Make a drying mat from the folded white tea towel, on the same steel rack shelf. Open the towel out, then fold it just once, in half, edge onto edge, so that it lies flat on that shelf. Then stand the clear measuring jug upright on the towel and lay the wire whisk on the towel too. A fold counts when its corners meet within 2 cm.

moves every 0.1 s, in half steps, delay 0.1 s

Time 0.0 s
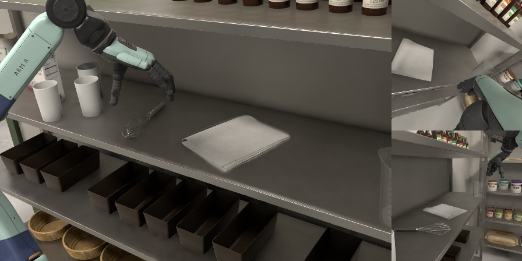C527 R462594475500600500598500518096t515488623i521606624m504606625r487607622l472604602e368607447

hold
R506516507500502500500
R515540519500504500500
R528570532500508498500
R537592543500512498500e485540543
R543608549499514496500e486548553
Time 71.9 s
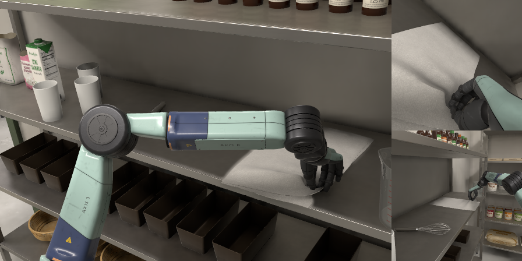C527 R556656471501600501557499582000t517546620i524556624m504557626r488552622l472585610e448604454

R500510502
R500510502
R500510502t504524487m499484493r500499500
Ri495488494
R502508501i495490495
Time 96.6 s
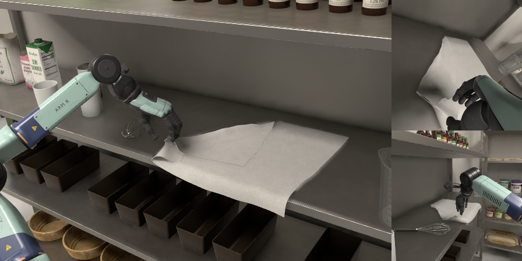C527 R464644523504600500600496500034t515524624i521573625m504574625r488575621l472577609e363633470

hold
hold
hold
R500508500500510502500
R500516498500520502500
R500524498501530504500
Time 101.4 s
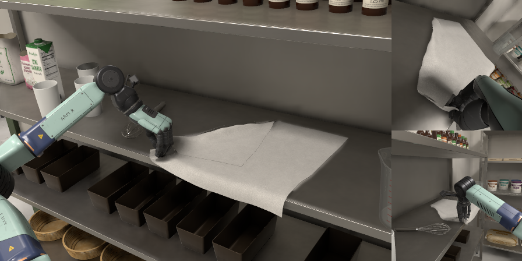C527 R463655523501600500597499478000t515539624i522552626m502548624r488547622l472548609e363642476

R492496510497500480500
R488490517495500468500e468540495
R485488522493500461500e463540490
R482492527490500457500e459538485
R481500531489500455500e459542485
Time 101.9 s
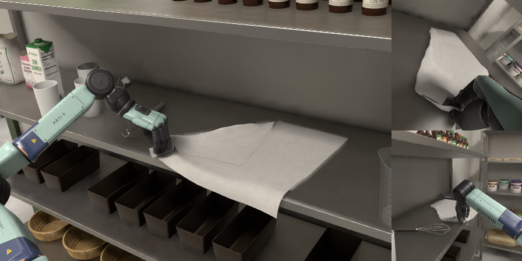C527 R462653525517599497596483478000t515540624i522552626m502548624r488547622l472548609e360646475

R479506532489500455500e461544485
R481508531490500457500e466544487
R482506527491500463500e472540488
R485508524493498471500e480534492
R489504515497498480500e486522495
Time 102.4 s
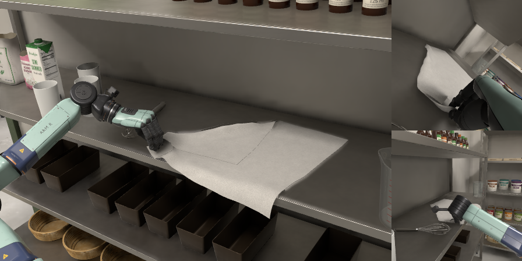C527 R459654531543590490587456480000t515539624i522552626m502548624r488547622l472548609e353654472

hold
hold
hold
hold
hold
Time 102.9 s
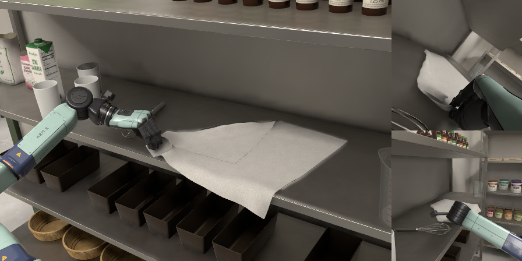C527 R459654532549587490584450481000t515539624i522552626m502548624r488547622l472548609e351657472

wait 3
Rl500501500
Rt503527486i498484492m502497497r500505500l499505501
Rt501504497i499504500m502513502r498514501l499515501
Rt500487500i499514499m501519501r500519501l500522501
Rt499483501i499517500m501517501r500520501l501517500
Rt499482502i499515499m501512500r501511499l501508499
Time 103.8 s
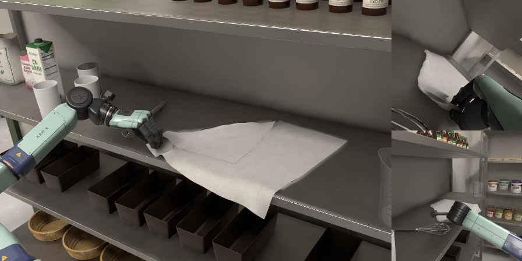C527 R459654532549587490584450481002t516540623i521557626m504558625r486559622l471562611e351657472

Rt500492501i500507500l501503499
Rt500498500i500501499m500502500
Ri500499500
hold
hold
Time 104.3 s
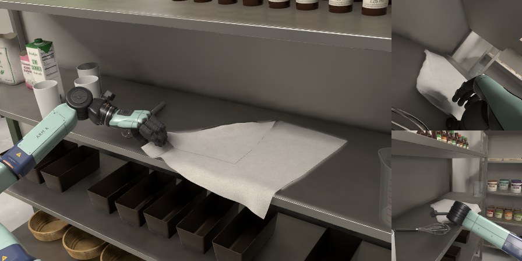C527 R459654532549587490584450481030t515524624i521570625m504570625r487570621l472571610e351657472

hold
hold
hold
R499470502500502510500t500488500i500512500m500512500r500512500l500513500e515444492
R500442502503500520500t500476500i500524500m500522500r500523500l500520499e533402490
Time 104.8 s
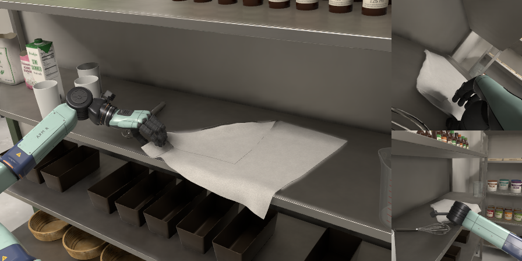C527 R459654532549587490584450481030t515524624i521570625m504569625r487570621l472572610e351657472

R527420494504496532500t500467499i500530500m500531500r500528502l500526495
R560420486504488536500t500474498i500522499m500525500r500523500l501517494
R597436475505480538500m500516500l500513494e579380494
R622450467504474536500i500506499r500508498e587388494
R635464462504472532500r500505499
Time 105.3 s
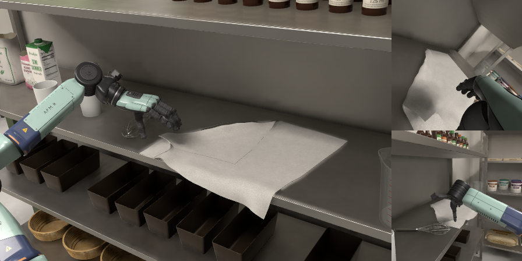C527 R465642531533594493593467484096t515490623i521602625m504604626r487602622l473599605e361636470

R643472460505472530500
R643486462504472524500
R644500464502474518500
R642514466501474514500
R642522466500476510500
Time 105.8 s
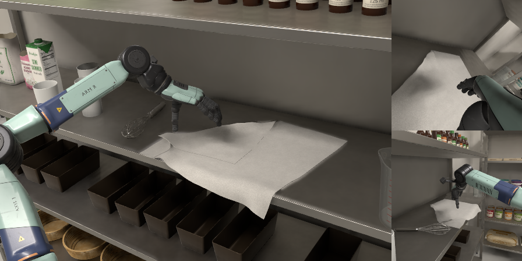C527 R491638524514599499599486501096t515488623i521605624m504606626r487607621l472604603e381617469

R642524466500476508500
R642526468500476508500
R642526468500476508500
R642528468500476508500
R636528468499476506500
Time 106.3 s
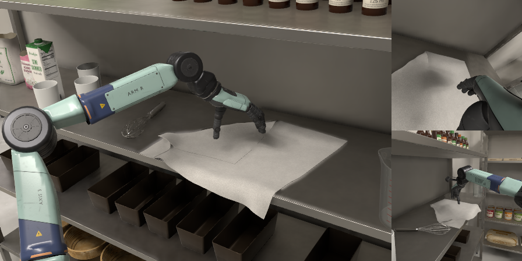C527 R518642518507600500598494518096t515488623i521605624m504606626r487607621l472604603e403608468

R630526469499478506500
R613522473499480504500
R592520480499484504500
R561514488
hold
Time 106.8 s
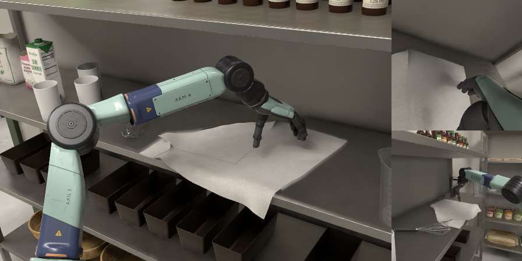C527 R542646512502600499595498532096t515488623i521605624m504606626r487607621l472604603e427608468

hold
hold
hold
hold
hold
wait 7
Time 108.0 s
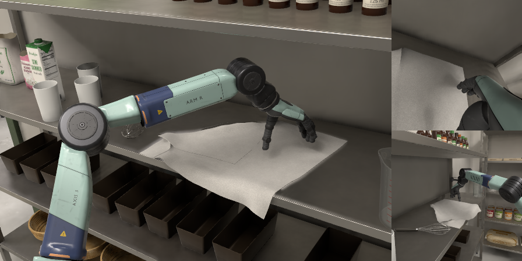C527 R546647511502600500594499534096t515488623i521605624m504606626r487607621l472604603e431609468

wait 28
R500520500502498501500
R499538502
R499552502
R499550502
R500534500
R500518500
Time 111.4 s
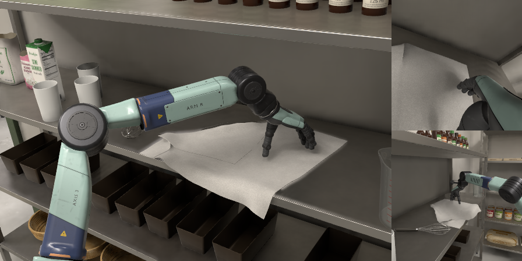C527 R546654512501600501594499535096t515488623i521605624m504606626r487607621l472604603e430609468

hold
hold
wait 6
R500506500
R500512500
R500516500
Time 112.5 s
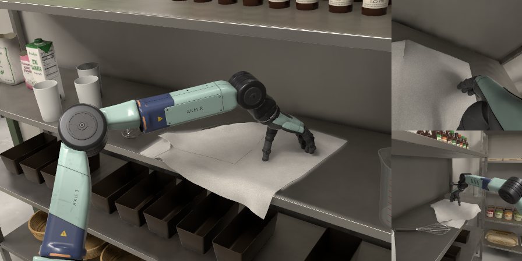C527 R546656512501600501594499535096t515488623i521605624m504606626r487607621l472604603e430610469

R500518500
R500518500
R500516500
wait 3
Rt501500500
R504514499
R520514499499496502500
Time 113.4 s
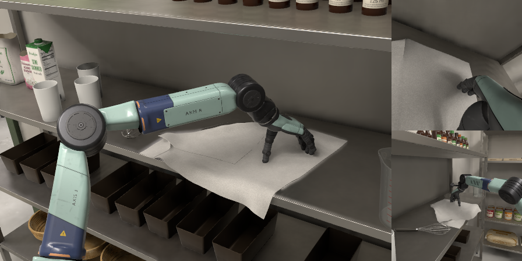C527 R546657512502600501594497535096t515487622i521605624m504606625r487607621l472604603e429610469

R538514497499492502500t501501500
R552514496499490502500t500502500
R558512494499488504500t500503500
R560514494499488504500t499505501
R560514492499488504500
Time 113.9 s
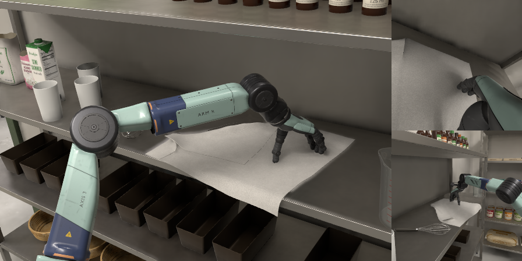C527 R554657511502600501592498540096t516488622i521605624m504607625r487607621l472604603e436611469

R558514492499488504500t499504501
R552514494499490504500
R536514496
R520514497
hold
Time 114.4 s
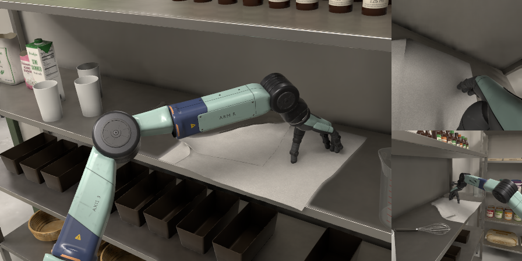C527 R563657510502600501589498546096t516490623i521605624m504607625r487607621l472604603e448614467

hold
hold
Rm499499501
Rt499502501
hold
Rm499498501
Rt499502500
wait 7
Rm500498502
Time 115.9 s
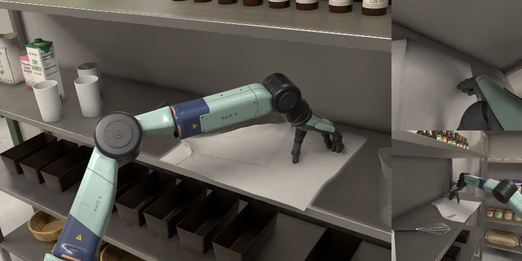C527 R564657510502600501589498546096t515491623i521605624m504607626r487607621l472604603e449615467

hold
hold
hold
Rm499498501
hold
hold
hold
Rm499498500
hold
Rt500502501
hold
hold
Rt500501500
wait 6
Rm500497502
hold
Rt501501501
hold
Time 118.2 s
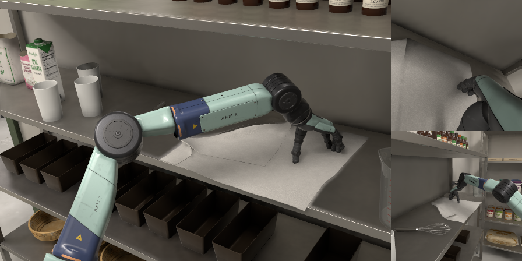C527 R564657510502600501589498546096t515491623i521605624m504606625r487607621l472604603e449615467

R498500499t500519503i500485501m500488500r500489500l500492504
R494472499t500517502i500484502r500487500l500491505
R472450503499496502500t499515501i500486501r500488500l500490505
R434438508500492500500t500508499i500489500m500489500r500488500l500489503
R394444513502486500500t500508499i500490500m500488500r500488500l500489502
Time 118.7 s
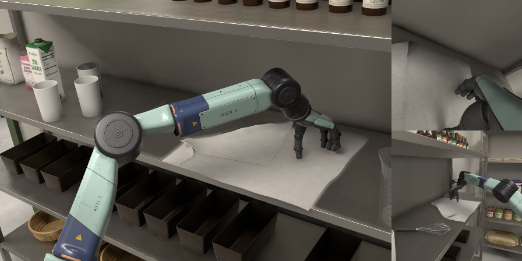C527 R562653510501600500588499547069t515507625i521589626m504595625r487594621l472593608e449614466

R368458515502484500500t500504500i500492500m500488500r500488500l500495501
R355468514500482500500t500504500m500495500r500495500l500500499
R351474515500482500500m500495500r500496500l500498499e379436449
R349476515500480500500t500512499i500493499m500497499
R349476515500480500500t500501500i500499500m500497500l500498500
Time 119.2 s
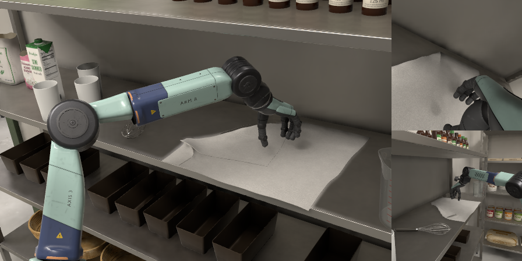C527 R536645513502600501583498556051t515514624i521580626m504581626r487581622l473583609e428603461

R348482516500480502500i500501500
R349490515500480502500
R350502517499480502500l500499500
R350512519499480502500e426468415
R352518519499480502500
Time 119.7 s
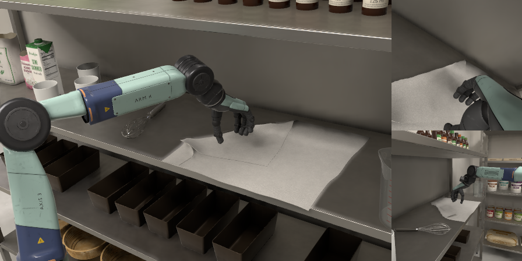C527 R507642516501600502575498567049t515515625i521579626m504579626r487580621l472582609e408593447

R356520518499480502500
R368520517499482502500
R386518515499484502500
R416514512499488502500
R450510506
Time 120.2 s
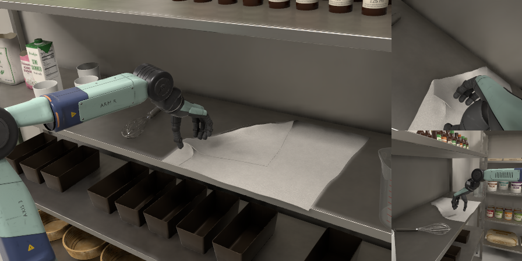C527 R481646520500600502566499575049t515515625i521579626m504579626r487580622l472581609e396589431

hold
hold
hold
hold
R502514501500500498500t500501500i500499500r500498500l500498500
R506530501500502498500t500506499i500497499m500498499
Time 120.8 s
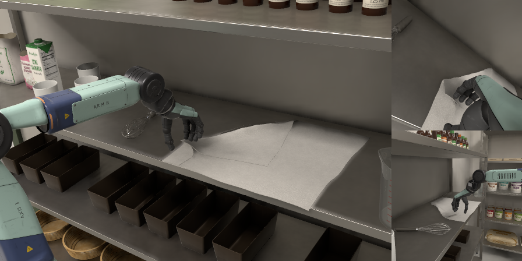C527 R476647520499600501564500577049t515515625i521579626m504579626r487580622l472581609e395588428

R508540500t500501500i500499500m500499500
R508540498500502498500t500507499i500496499m500497499
R506534499t500499500i500499500m500499500
R504528499
Ri500501501
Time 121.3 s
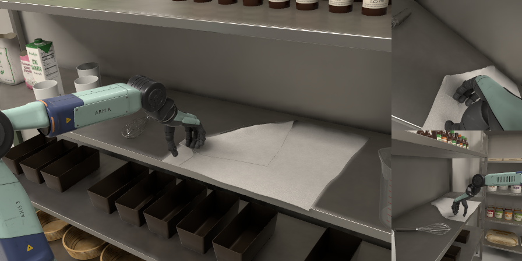C527 R478653520501600501565499576041t515520624i521576625m504577625r487578622l472580609e394589430

R500510500
hold
hold
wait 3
R500504500
R500510500
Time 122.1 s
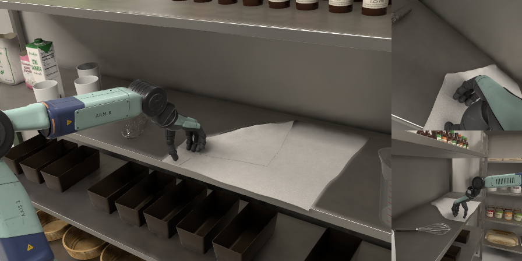C527 R478656520501600501565499576044t515517624i521577626m504577625r487578622l472580609e394589431

R500514500502502500500
R500514500
R500514498
R500512498
Ri501502499
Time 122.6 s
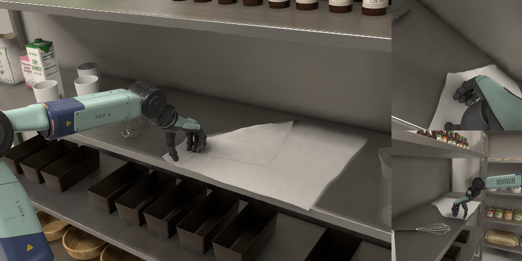C527 R478656520501600502566498575045t515516624i521576626m504577625r487578622l472580609e394589431

Rt500500501
hold
Rt500500501
Ri500502501
hold
Rt500503500i500499501m500497500r500496500l500497500
R500510502t500505500i500496500m500496500r500495500l500496500
R503510503i500495500m500496500r500495500l500496500
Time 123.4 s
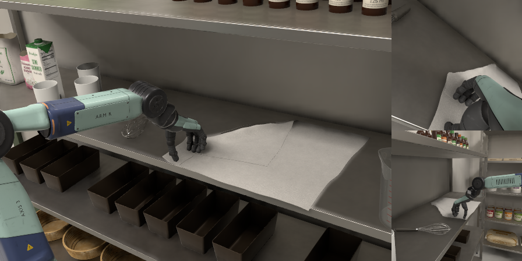C527 R478656520501600501566498575044t515517625i521576625m504577625r487577622l472579609e394589431

R503510505t500505500m500496500r500495500l500496500
R503508505t500505500i500495500m500496500r500495500l500495500
R505508505t500505499i500495500m500496500r500495500l500495500
R506510507t500506499m500496500r500495500l500495500
R506510507i500495500m500496500r500495500l500495500
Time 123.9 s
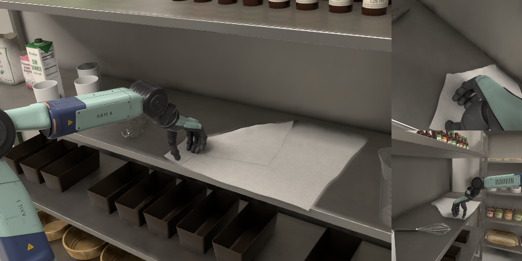C527 R479656521501600502566498575035t515520625i521571625m504570625r487569622l472572609e394589432

R506508507t501505500i500495500m500496500r500495500l500495500
R505508505t501505500i500495500m500496500r500495500l500494500
R503510505t501505500i500495500m500496500r500495500l500494500
R504510507t501506500i500495500m500496500r500495500l501494500
R504510507t501506500i500495500m500496500r500495500l501494500
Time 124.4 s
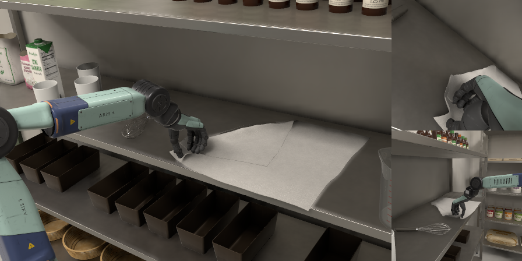C527 R480656523501600502566498575026t514524624i521565625m504564625r487561622l472563609e395590434

R506510507t501507500i500495500m500496500r500495500l500494500
R506510507t501508500i500495500m500496500r500495500l500494500
R506510507t501508499i500494500m500496500r500495500l500494500
R505510505t502508499i500494500m500496500r500495500l500494500
R503508503t502508499i500494500m500495500r500495500l500495500
